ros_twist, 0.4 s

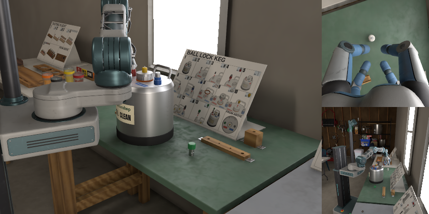R 433 532 148, 12 28 -95, 70 -71 -12, 43, tips 0 -31 158, 31 0 157, 0 31 157, -31 0 157. Base. Camera -64 -1020 554, 39 86 -34, 91 -41 1

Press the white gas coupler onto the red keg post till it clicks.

twist: {linear: {x: 0.013, y: 0.103, z: -0.099}, angular: {x: -0.41, y: 0.12, z: 0.02}}
gripper: {position: 0.043}
thumb: {thumb_x: 0.000, thumb_y: 0.000, thumb_z: 0.000}
index: {index_x: 0.000, index_y: 0.000, index_z: 0.000}
middle: {middle_x: 0.000, middle_y: 0.000, middle_z: 0.000}
ring: {ring_x: 0.000, ring_y: 0.000, ring_z: 0.000}
cmd_vel: {linear: {x: 0.000, y: 0.000}, angular: {z: 0.000}}
